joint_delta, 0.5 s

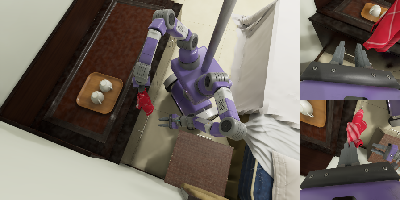R joints -28 33 10 85 148 -74 156, 460 21 521, 16 -8 -98, -93 31 -17, 2. L joints 66 48 31 140 133 40 -43, 417 195 273, 78 -44 -44, -49 -87 0, 30. Torso joints 5. Camera 525 489 1478, -9 -37 -93, -90 42 -8

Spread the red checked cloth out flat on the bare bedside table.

R431664499229525388573498 L500500500500499500501500
